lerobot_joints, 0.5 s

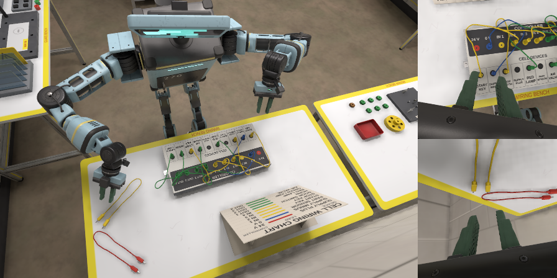R joints 125 64 -104 104 -134 74 83, 608 -455 125, 55 -42 -72, 56 83 -5, 28. L joints 136 65 -81 123 -86 87 -140, 473 266 282, 40 -15 -90, -35 -94 0, 28. Torso joints 384. Base. Camera 912 -181 1056, -42 20 -88, 31 95 7
{"right_j1.pos": 124.7, "right_j2.pos": 63.7, "right_j3.pos": -104.4, "right_j4.pos": 103.6, "right_j5.pos": -133.7, "right_j6.pos": 74.2, "right_j7.pos": 82.8, "right_grip.pos": 25, "left_j1.pos": 136.5, "left_j2.pos": 64.6, "left_j3.pos": -80.6, "left_j4.pos": 122.7, "left_j5.pos": -85.6, "left_j6.pos": 87.4, "left_j7.pos": -140.5, "left_grip.pos": 25, "t1.pos": 383.8, "forward.pos": 0.0, "left.pos": 0.0, "turn_left.pos": 0.0}

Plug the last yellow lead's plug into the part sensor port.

{"right_j1.pos": 119.3, "right_j2.pos": 57.9, "right_j3.pos": -106.7, "right_j4.pos": 94.6, "right_j5.pos": -143.1, "right_j6.pos": 77.8, "right_j7.pos": 100.5, "right_grip.pos": 25, "left_j1.pos": 136.6, "left_j2.pos": 64.6, "left_j3.pos": -80.5, "left_j4.pos": 122.6, "left_j5.pos": -85.5, "left_j6.pos": 87.5, "left_j7.pos": -140.5, "left_grip.pos": 25, "t1.pos": 383.0, "forward.pos": 0.0, "left.pos": 0.0, "turn_left.pos": 0.0}
